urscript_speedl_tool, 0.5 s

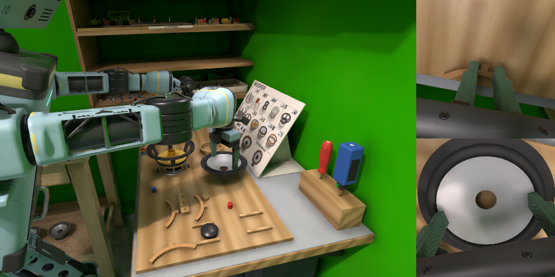R 44 436 770, 0 100 0, 61 1 -79, 104. L -108 453 1155, 1 100 1, -97 1 -22, 20. Base. Camera 505, -1 42 91, 100 3 0

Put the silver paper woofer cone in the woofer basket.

speedl(in_tool([-0.072, -0.082, -0.165, 0.00, 0.01, -0.04]), a=5) # right
rq_move(7) # right
speedl(in_tool([0.000, 0.000, 0.000, 0.00, 0.00, 0.00]), a=5) # left
rq_move(209) # left
set_base([0.000, 0.000, 0.000])
